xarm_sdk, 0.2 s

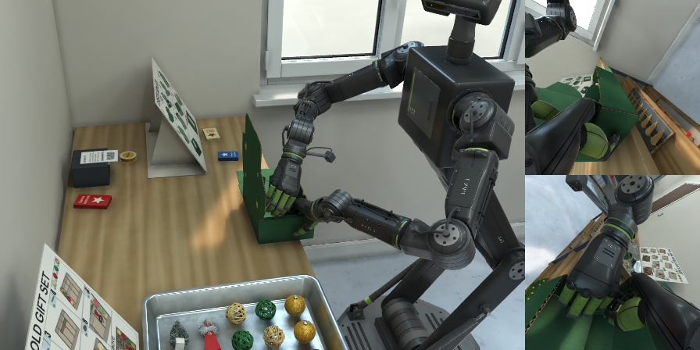R 495 59 898, 40 -1 -92, 15 99 6, 3, tips 15 37 125, 21 54 125, 4 56 125, -12 57 121, -27 60 109. L 445 70 831, 43 -15 -89, 5 99 -15, 3, tips 14 -42 121, 22 -59 124, 4 -60 123, -13 -60 121, -28 -62 109. Base. Camera 806 1357 1791, -17 -85 -51, -98 19 2
right.set_servo_cartesian([495.4, 58.5, 897.8, 176.5, 23.1, 169.8])
right.set_gripper_position(31)
right.move_thumb(15.1, 36.9, 124.6)
right.move_index(20.7, 54.3, 124.9)
right.move_middle(4.2, 56.5, 125.0)
right.move_ring(-12.1, 57.1, 121.1)
right.move_little(-27.2, 59.5, 109.1)
left.set_servo_cartesian([444.6, 70.1, 831.3, -170.7, 26.0, -179.0])
left.set_gripper_position(24)
left.move_thumb(14.4, -41.8, 121.0)
left.move_index(22.2, -59.1, 123.8)
left.move_middle(4.1, -59.9, 123.0)
left.move_ring(-12.9, -60.3, 121.1)
left.move_little(-27.6, -61.7, 109.1)
base.move(0.0, 0.0, 0.0)

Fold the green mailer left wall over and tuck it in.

right.set_servo_cartesian([494.3, 54.8, 881.2, 177.8, 22.4, 170.1])
right.set_gripper_position(46)
right.move_thumb(15.0, 37.2, 123.9)
right.move_index(21.8, 57.8, 126.2)
right.move_middle(4.2, 56.4, 125.1)
right.move_ring(-12.0, 57.9, 122.0)
left.set_servo_cartesian([442.7, 70.3, 820.4, -171.2, 25.0, -179.1])
left.set_gripper_position(0)
left.move_thumb(20.8, -72.8, 103.2)
left.move_index(20.3, -41.6, 116.2)
left.move_middle(4.7, -51.8, 119.7)
left.move_ring(-12.1, -55.0, 118.8)
left.move_little(-27.0, -59.3, 108.8)
base.move(-0.1, 0.1, 0.0)
